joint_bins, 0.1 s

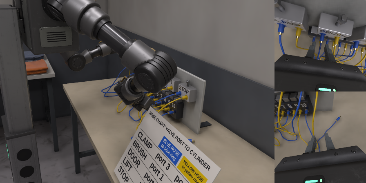R joints 47 54 -116 122 36 -59 65, 430 -270 159, 68 10 -73, 15 -99 0, 30. L joints 22 -2 -1 94 -13 -85 9, 633 210 215, 50 -6 -87, -11 -99 0, 30. Torso joints 945. Base. Camera -190 -1161 687, 48 79 -37, 86 -51 3

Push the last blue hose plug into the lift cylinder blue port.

123 118 137 117 128 111 142 69 117 125 132 144 126 123 125 69 128 128 128 128
